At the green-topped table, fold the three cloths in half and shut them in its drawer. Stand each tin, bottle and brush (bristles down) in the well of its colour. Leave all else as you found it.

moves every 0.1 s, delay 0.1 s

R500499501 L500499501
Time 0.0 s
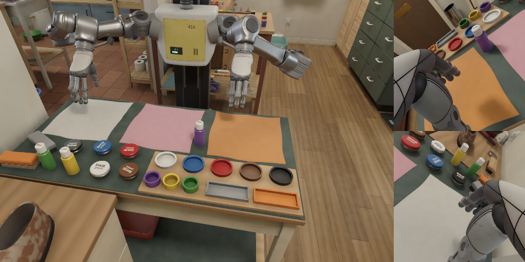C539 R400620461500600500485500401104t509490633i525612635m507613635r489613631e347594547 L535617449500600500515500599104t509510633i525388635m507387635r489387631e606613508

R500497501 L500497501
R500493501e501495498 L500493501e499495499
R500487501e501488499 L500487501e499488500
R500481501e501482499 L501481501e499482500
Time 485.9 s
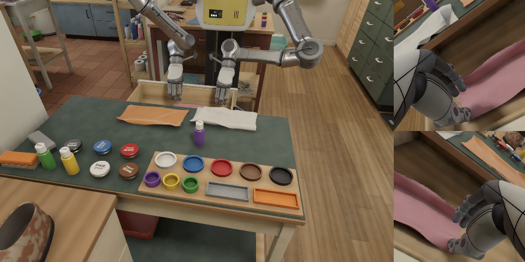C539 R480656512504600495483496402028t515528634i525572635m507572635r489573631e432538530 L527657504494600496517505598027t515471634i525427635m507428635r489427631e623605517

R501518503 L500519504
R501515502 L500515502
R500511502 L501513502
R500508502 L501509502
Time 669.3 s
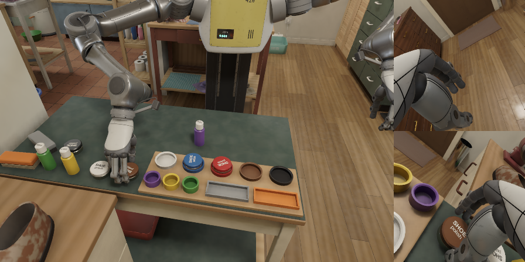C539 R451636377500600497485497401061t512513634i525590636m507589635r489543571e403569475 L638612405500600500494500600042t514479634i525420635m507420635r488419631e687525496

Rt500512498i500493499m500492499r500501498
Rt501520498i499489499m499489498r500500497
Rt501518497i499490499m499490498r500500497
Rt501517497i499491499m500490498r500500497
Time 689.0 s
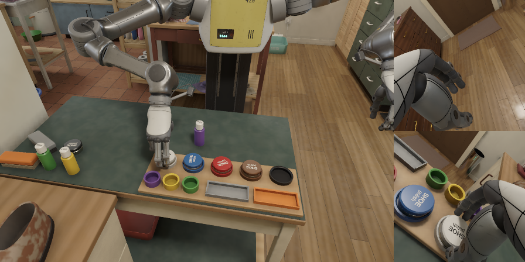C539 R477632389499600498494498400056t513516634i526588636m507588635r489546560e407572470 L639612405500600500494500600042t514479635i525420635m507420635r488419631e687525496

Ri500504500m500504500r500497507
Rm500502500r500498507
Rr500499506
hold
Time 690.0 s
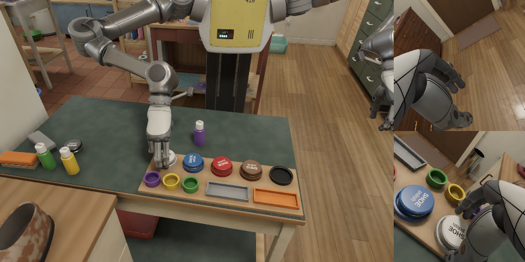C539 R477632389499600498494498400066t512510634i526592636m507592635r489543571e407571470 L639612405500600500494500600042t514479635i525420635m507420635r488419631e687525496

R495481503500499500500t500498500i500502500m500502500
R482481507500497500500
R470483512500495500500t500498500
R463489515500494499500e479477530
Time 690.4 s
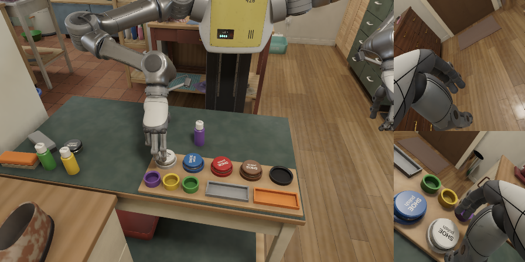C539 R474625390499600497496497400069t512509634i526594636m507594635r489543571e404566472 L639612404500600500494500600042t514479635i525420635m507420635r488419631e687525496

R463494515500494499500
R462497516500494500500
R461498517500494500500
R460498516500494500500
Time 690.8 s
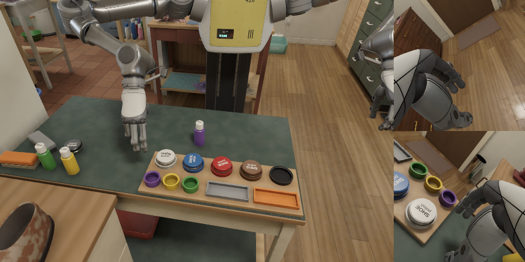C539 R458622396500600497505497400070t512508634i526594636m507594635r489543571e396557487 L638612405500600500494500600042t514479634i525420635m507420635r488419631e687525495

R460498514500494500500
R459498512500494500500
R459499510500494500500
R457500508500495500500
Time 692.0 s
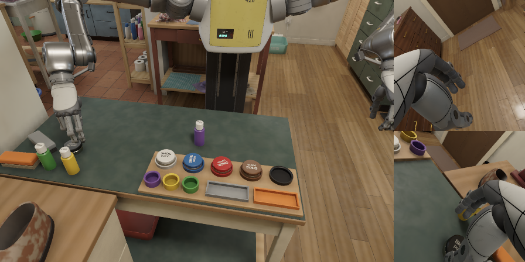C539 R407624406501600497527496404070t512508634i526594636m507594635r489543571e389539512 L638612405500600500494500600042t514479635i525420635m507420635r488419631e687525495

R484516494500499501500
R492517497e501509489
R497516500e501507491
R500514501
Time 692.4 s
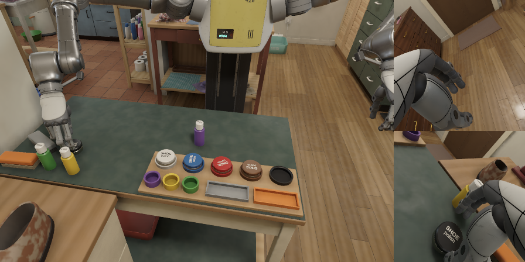C539 R399631404501600497528497404070t512508634i526594636m507594635r489543571e389543508 L638612404500600500494500600042t514479635i525420635m507420635r488419631e687525495

R501511501
R500506501
R500501501
hold
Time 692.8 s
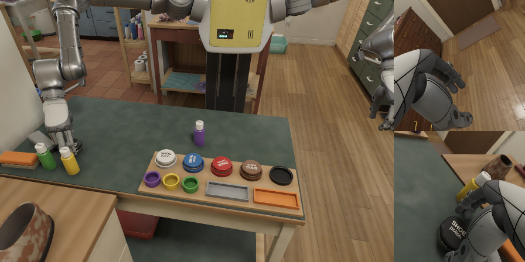C539 R399636404501600497528497404070t512508634i526594636m507594635r489543571e389545507 L638612405500600500494500600042t514479635i525420635m507420635r488419631e687525495

hold
Rt500502500i500499500m500498500
Rt501504500i500496500m500495500
Rm500496500
Rt500502500i499500500m500499500
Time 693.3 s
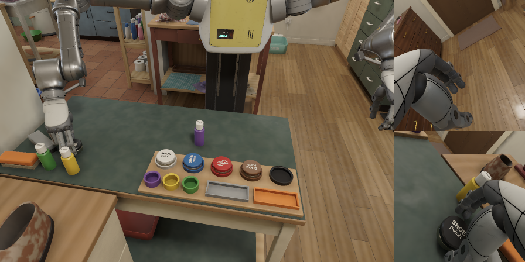C539 R399636404501600497528497404067t512510634i526593636m507592635r489543571e389545507 L638612405500600500494500600042t514479634i525420635m507420635r488419631e687525495

Rt500507500i499497500m500497500r500500499
Rt500503500i500497500r500500501
Rt501504500i500496500m500495500
Rt500499500i500496500r500500501
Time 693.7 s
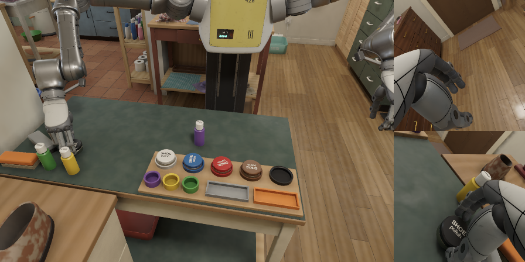C539 R399636404501600497528497404057t513515634i525588636m507588635r489543571e389545507 L638612405500600500494500600042t514479634i525420635m507420635r488419631e687525495

Rt500506500r500500499
Rt501514498i500494499m500494499r500500497
Rt501519497i500492499m500492498r500500497
Rt500508499i500496499m500495499r500500497
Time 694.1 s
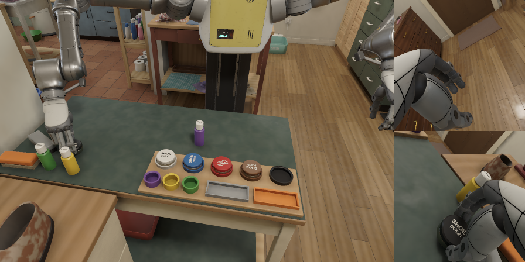C539 R399636404501600497528497404050t513519634i525585635m507585635r489543570e389545507 L638612405500600500494500600042t514479635i525420635m507420635r488419631e687525495

Rt500506499r500500497
Rt500513498i499493499m500493498r500500497
Rt501518497i499491499m500491498r500500497
Rt501518497r500501497
Rt501520496i499489499m500489498r500501497
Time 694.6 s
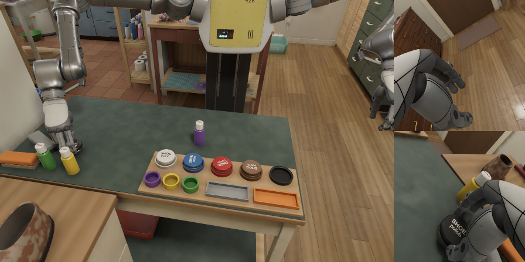C539 R399636404501600497528497404049t513519634i526585635m507584635r489543565e389545507 L638612405500600500494500600042t514479635i525420635m507420635r488419631e687525495

Rt501520496r500501497
Rt501520496
Rt501520497r500501498
Rt501520497
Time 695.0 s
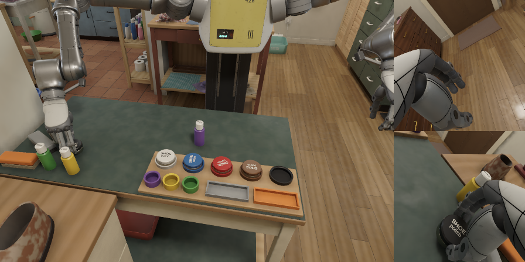C539 R399636404501600497528497404049t513519634i526584635m507583635r489545561e389545507 L638612405500600500494500600042t514479635i525420635m507420635r488419631e687525495

R501498501t501520497i499490499r500502499
R501494501t501520496i499491499m500491498
R501489501t501519496
R503483501t501518497m500492498
R508479502t501517497i499492499
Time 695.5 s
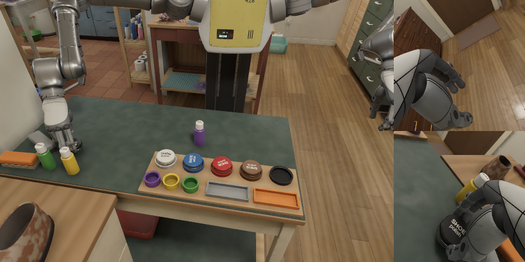C539 R399634404501600497528497404049t513519634i526584635m507583635r489547560e389544507 L638612405500600500494500600042t514479635i525420635m507420635r488419631e687525495

R521477503t501517497
R533478503t501517497
R539484500t501517497
R541490496t501517497
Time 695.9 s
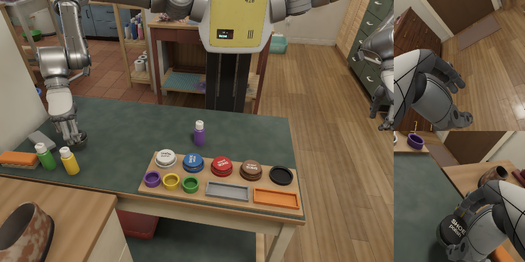C539 R407625404500600497528497404049t513519634i526584635m507583635r489547560e389540510 L638612405500600500494500600042t514479635i525420635m507420635r488419631e687525495

R541494494t501517497
R542495493500501499500t501517497
R542495493t501517497
R544496493500501500500t501517497e504511479
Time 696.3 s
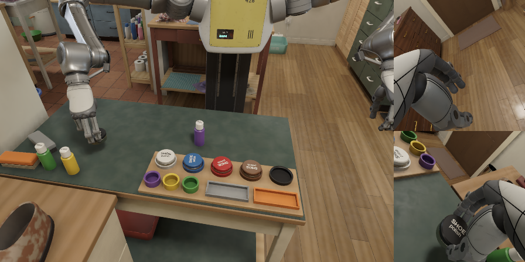C539 R422622402500600497528497404049t513519634i526584635m507583635r489547560e390543507 L638612405500600500494500600042t514479635i525420635m507420635r488419631e687525495

R545496492500501500500t501517497
R546496492t501517497i498492499
R546497492499501500500t501517497
R546497492499501500500t501517497
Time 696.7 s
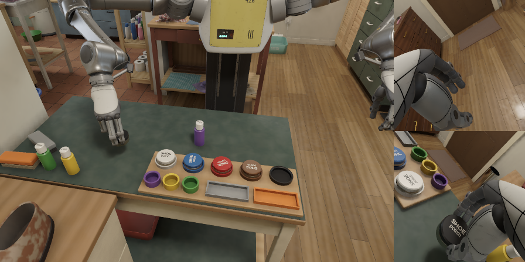C539 R443621398500600498526498403049t513519634i526584635m507583635r489547560e391548498 L638612405500600500494500600042t514479634i525420635m507420635r488419631e687525495

R546498491500501499500t501517497
R546497491500501499500t501517497
R546497491t501517497e517515466
R546498491t501517497e520512464
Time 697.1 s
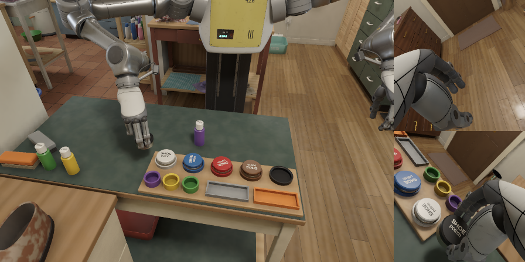C539 R463620394501600498524497403049t513519634i525584635m507583635r489547560e396556485 L638612405500600500494500600042t514479635i525420635m507420635r488419631e687525496

R545499491t501517497
R545499492500501500500t501517497
R545499492t501517497
R546499492499499500500t501517497
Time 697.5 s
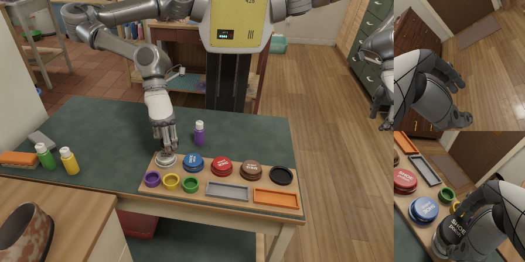C539 R482620390501600498523498403049t513519634i525584635m507583635r489547560e405561471 L639612405500600500494500600042t514479635i525420635m507420635r488419631e687525496

R547499491t501517497
R548499490t501517497e535509466
R549500491500499500500t501517497
R549500491t501517497
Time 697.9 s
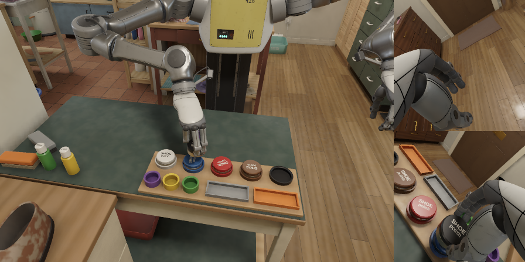C539 R502620386501600497524497403049t513519634i525584635m507583635r489547560e418566457 L639612405500600500494500600042t514479635i525420635m507420635r488419631e687525496

R548500491499498500500t500517497
R547499490499498500500t500517497
R546500491t500517497e541505477
R544500492499499500500t500517497e541502479
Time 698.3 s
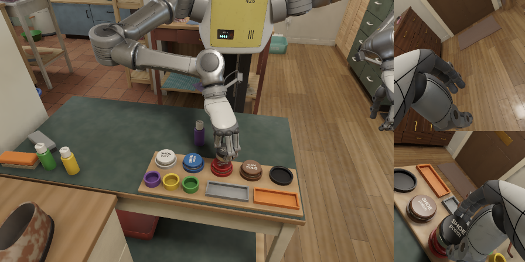C539 R523620382500600498526498404049t513519634i525584635m507583635r489547560e434570445 L639612405500600500494500600042t514479635i525420635m507420635r488419631e687525496

R542501492t500517497
R540501492499499499500t500517497
R537501493500499499500t500517497
R533501494t500517497
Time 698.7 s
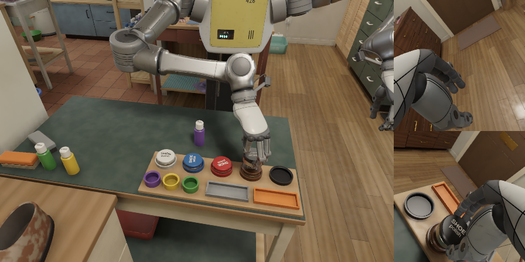C539 R542621378500600498528498404049t513519634i525584635m507583635r489547560e451571438 L639612405500600500494500600042t514479635i525420635m507420635r488419631e687525496

R529503495t500517497
R526506495t500517497e528503494
R522509496t500517497
R518512497t500517497
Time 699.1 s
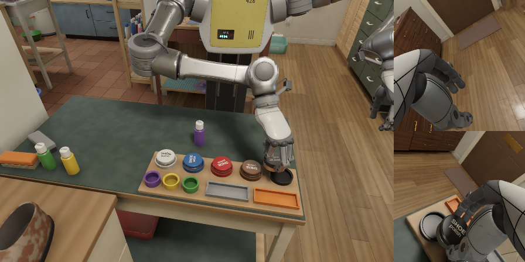C539 R555623375500600498528498404049t513519634i525584635m507583635r489547560e464572435 L639612405500600500494500600042t514479635i525420635m507420635r488419631e687525496

R512512499t500517497
R507508500t500517497
R503503500t500517497
Rt500517497
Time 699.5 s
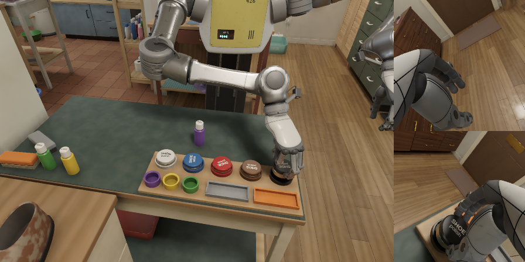C539 R561628374501600498528498404049t513519634i525584635m507583635r489547560e470575434 L639612405500600500494500600042t514479635i525420635m507420635r488419631e687525496

R499499501t500517497
Rt500517497
Rt500517497
Rt500517497
Rt500517497
Rt500517497
Rt500517497
Rt500517497
Rt500517497
Rt500517497
R498499501t499517497
R497500500t499517497
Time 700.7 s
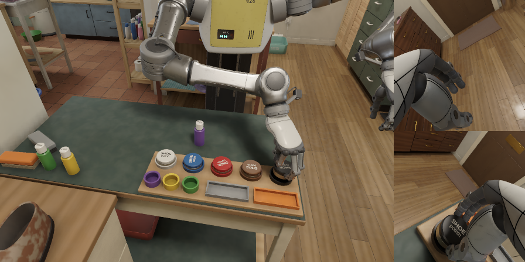C539 R562629373501600498528498404049t513519634i525584635m507583635r489547560e471576434 L639612405500600500494500600042t514479635i525420635m507420635r488419631e687525496

R497501500t499517497
R498502500t499517497
R499504501t499517497
R499505501t499517497
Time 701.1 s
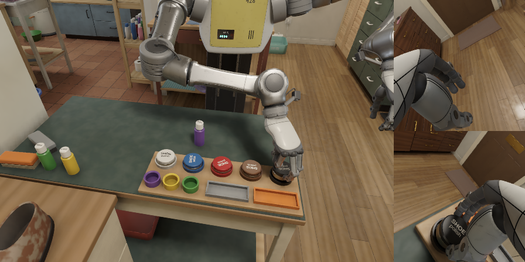C539 R561630373501600498528497404049t513519634i525584635m507583635r489547560e470576434 L639612405500600500494500600042t514479635i525420635m507420635r488419631e687525496

R499505501t499517497i499492499
R499504502t499517497
R499502502t499517497
Rt499517497
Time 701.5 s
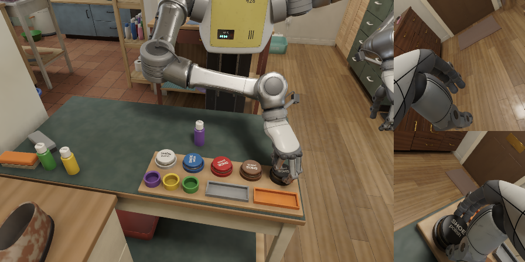C539 R561632373501600498528498404049t513519634i525584635m507583635r489547560e470578435 L639612405500600500494500600042t514479635i525420635m507420635r488419631e687525496

R500500501t499517497
Rt499517497
Rt499517497
Rt499517497
Rt499517497
Rt499509499i500496500m500496500
Rt500499500i500499500m500499500
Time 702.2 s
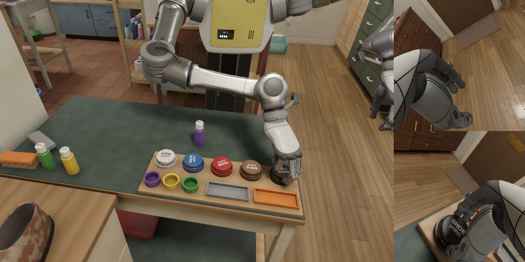C539 R561632373501600498528498404049t513519634i525584635m507583635r489547560e471578435 L639612405500600500494500600042t514479635i525420635m507420635r488419631e687525496

Ri500501500m500501500
hold
Rt500499500i500501500m500501500
Ri500501500m500501500
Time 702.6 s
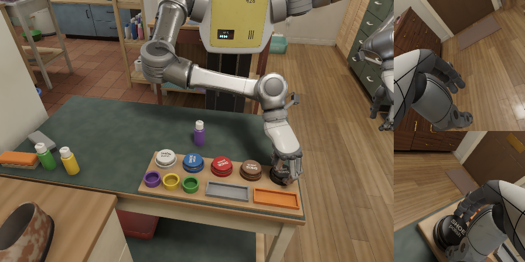C539 R561632373501600498528498404052t513517634i526586636m507585635r489547560e471578435 L639612405500600500494500600042t514479635i525420635m507420635r488419631e687525496

Rt500497500i500503500m500503500
Rt500498500
Rt500498500i500501500r500499501
Ri500499500m500500499r500498505
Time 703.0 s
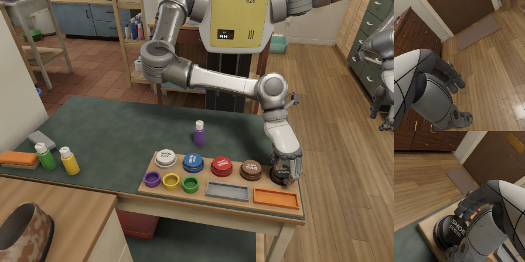C539 R561632373501600498528498404057t513515634i526588636m507588635r489547560e471578435 L639612405500600500494500600042t514479635i525420635m507420635r488419631e687525496

Rt499496500i500502500m500503500r500499506
Rt499495500i500504500m500504500r500499506
Rr500499505
Rm500502500r500498505
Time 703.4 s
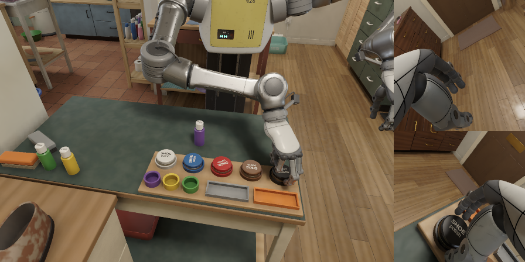C539 R561632373501600498528498404064t512511634i526591636m507591635r489545567e471578435 L639612405500600500494500600042t514479635i525420635m507420635r488419631e687525496

hold
hold
hold
R499494501
R498489502
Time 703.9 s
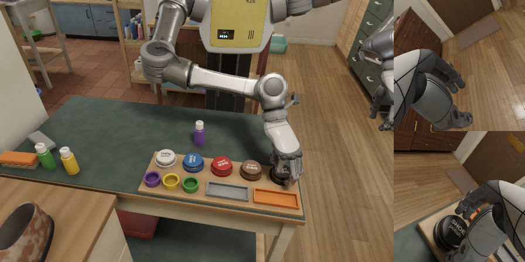C539 R561632373501600498528498404067t512509634i526592636m507592635r489543571e471578435 L639612405500600500494500600042t514479635i525420635m507420635r488419631e687525496

R497482502
R495478503t500501500i500499500m500499500e497486497
R487474509500501500500t500504500m500498500e487485499
R477473515500503500500t500501500m500499500e478485501
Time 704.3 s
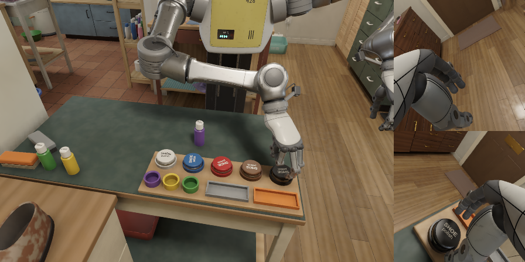C539 R560626374501600498528497404066t512510634i526592636m507592635r489543571e469574434 L639612405500600500494500600042t514479634i525420635m507420635r488419631e687525496

R471477520500504500500t500503500i500499500m500499500
R469482521500504500500t500499500
R467485523501504500500
R465486524501505501500t500499500
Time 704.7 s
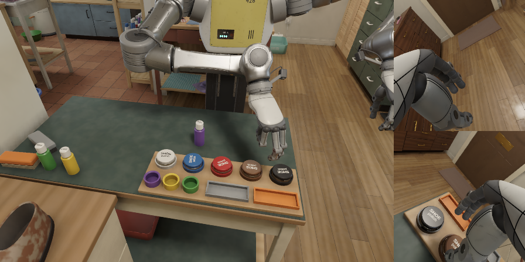C539 R548616382501600496523496403063t512512634i526591636m507590635r489543571e457570436 L639612405500600500494500600042t514479635i525420635m507420635r488419631e687525496

R463488526501505501500e468493511
R463490527502505500500t500501500i500499500e469492512
R463493527502506500500t500504500i500498500m500498500r500500499e468494514
R463496526501506501500t500501500i500499500m500499500r500501500e470496515
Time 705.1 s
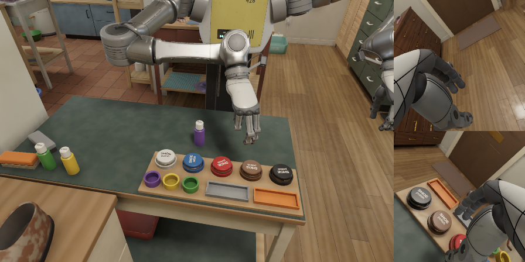C539 R533611392501600497515497401063t512512634i526590636m507590635r489543571e443567441 L639612405500600500494500600042t514479635i525420635m507420635r488419631e687525496

R462498527501506501500
R461500528501507500500t500500499r500500501
R462501527501507500500
R464503525501506501500
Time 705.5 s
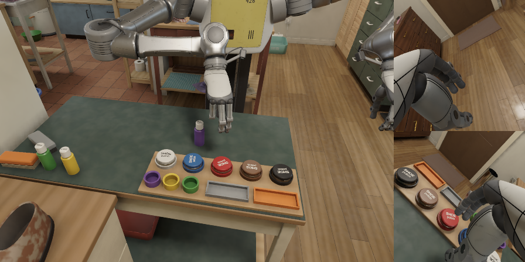C539 R517610403501600497506497400060t512513634i526589636m507589635r489544571e429566448 L639612405500600500494500600042t514479635i525420635m507420635r488419631e687525496

R468507521501505501500t500500501
R473512517
R481519513501502500500e485505515
R488524508e493511510
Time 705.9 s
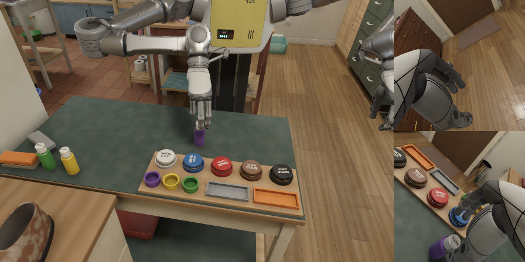C539 R505614411500600497500497400060t512513634i526589636m507589635r489543572e418568457 L639612405500600500494500600042t514479635i525420635m507420635r488419631e687525496

R494524504i500499500e496515507
R497522502e500515504
R499517501
R500512501
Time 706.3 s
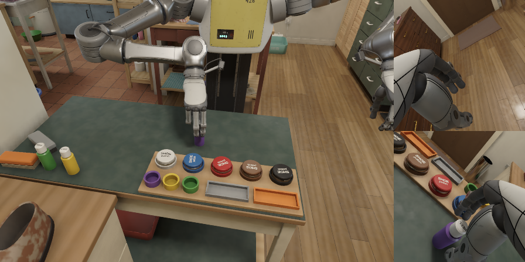C539 R503624412500600498499498400060t512513634i526589636m507589635r489543572e415573461 L639612405500600500494500600042t514479634i525420635m507420635r488419631e687525496

R500506501
hold
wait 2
Rt500502500i500497500m500497500
Rt501504500i500495500m500495500
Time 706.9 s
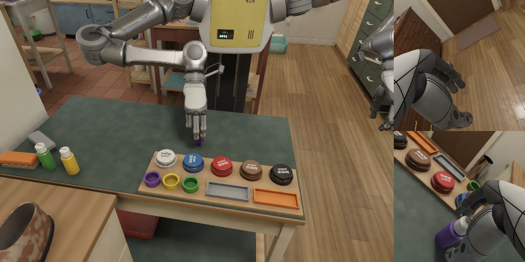C539 R503627412500600498499498400060t512513634i526588636m507589635r489543572e416575461 L639612405500600500494500600042t514479634i525420635m507420635r488419631e687525496

Ri500495500m500495500
Rt501504500i500496500m500495500
Rm500498500r500500499
Rt501509498i499495499m500496499r500500498
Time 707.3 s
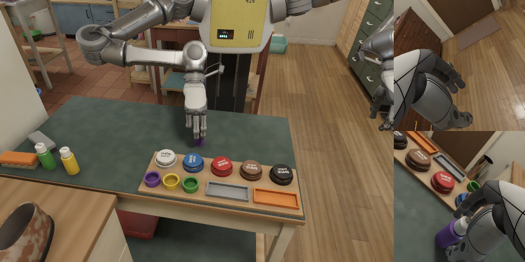C539 R503627412500600498499498400049t513518634i526583636m507583635r489543572e416575461 L639612405500600500494500600042t514479634i525420635m507420635r488419631e687525496

Rt500502500i500497500m500498500r500500499
Rt500503500i500495500m500495500r500500501
Rt500502500i500496500r500500501
Rt501504500m500495500
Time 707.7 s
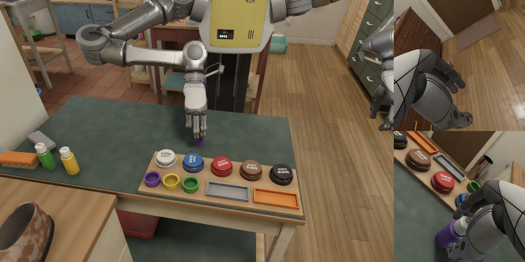C539 R503627412500600498499498400040t514522634i525578635m507579635r489543571e416575461 L639612405500600500494500600042t514479635i525420635m507420635r488419631e687525496

Rt500504500m500499500
Rt501510498i500495499m500496499r500500497
Rt500501500i500499500m500499500r499500500
Rt500503500i500499500m500498500r499500500
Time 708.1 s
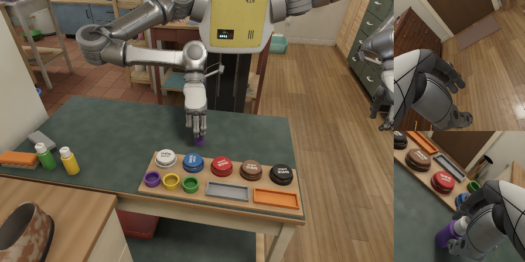C539 R503627412500600498499498400030t515529633i525574635m507575635r489543570e416575461 L639612405500600500494500600042t514479635i525420635m507420635r488419631e687525496

Rt500509498i499495499m500495499r500500499
Rt501517495i499491498m500492497r501500497
Rt501517495m500492497
Rt501517496i499490498m499491498r500500497
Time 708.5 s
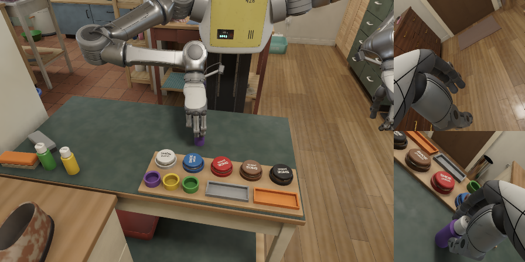C539 R503627412500600498499498400027t515530633i525574635m507573635r489543568e416575461 L639612405500600500494500600042t514479635i525420635m507420635r488419631e687525496

Rt501516496m499491498r500500497
Rt501516496r500500497
Rt501517495m500492497r500501497
Rt501517495r500501497
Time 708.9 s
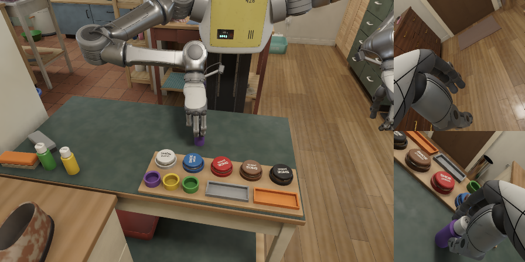C539 R503627412500600498499498400027t515530634i525573635m506572635r489543565e416575461 L639612405500600500494500600042t514479635i525420635m507420635r488419631e687525496

Rt501517495r500501497
R499497501t501517495r500501498
R499493501t501517495r500501498
R499488500t500517495r500501499
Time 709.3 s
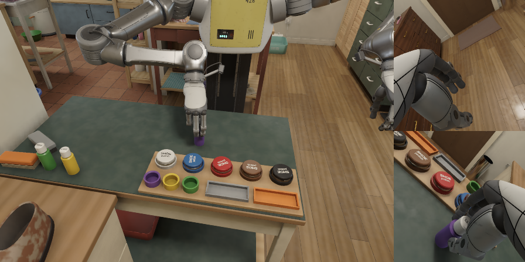C539 R503626412500600498499498400027t515530634i525573635m506572635r489545561e416575461 L639612405500600500494500600042t514479635i525420635m507420635r488419631e687525496

R498483499t500517495r500501499
R495479495t500517495
R490477489t500517495
R485478483t500517495
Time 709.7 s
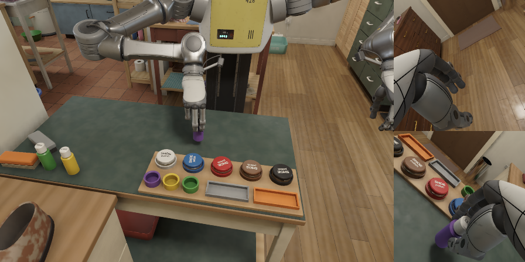C539 R501619411500600498499498400027t515530634i525573635m506572635r489546560e415571461 L639612405500600500494500600042t514479635i525420635m507420635r488419631e687525496

R482480478t500517495
R479485475500501500500t500517495e493483505
R477489473t500517495e494486505
R477492472500502500500t500517495e495489504
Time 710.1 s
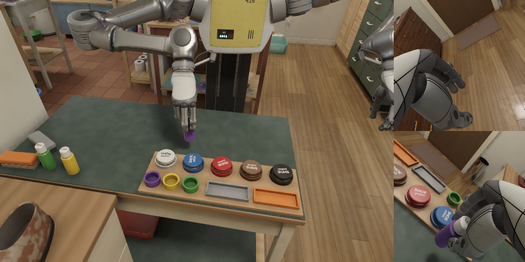C539 R495612402500600499499499400027t515530634i525573635m506572635r489546560e412563463 L639612405500600500494500600042t514479635i525420635m507420635r488419631e687525496

R476494472t500517495e497495503
R476496471499502500500t500517495e498497502
R476499470499502500500t500517495
R476502470499502500500t500517495
